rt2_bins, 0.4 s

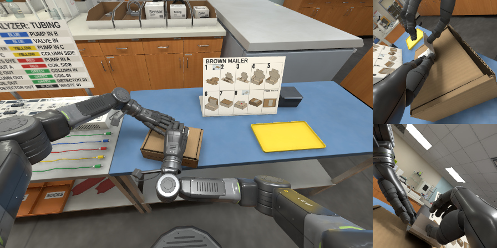R 467 23 936, 84 -13 -53, 53 -8 85, 24, tips 15 26 124, 22 65 126, 4 65 125, -13 65 122, -27 67 109. L 530 109 851, -3 -14 -99, 16 98 -14, 30, tips 55 -104 75, 27 -144 97, 4 -153 102, -18 -145 98, -40 -123 85. Base. Head -3 46. Camera 87 -3 1398, 67 -4 -74, -5 -100 0

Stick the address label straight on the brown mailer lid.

0 128 128 128 128 128 128 192 128 129 129 128 128 128 128 128 128 128 128 128 128 128 128 128 128 126 128 128 128 176 128 128 128 128 128 128 128 128 128 128 128 128 128 128 128 128 128 128 128 128
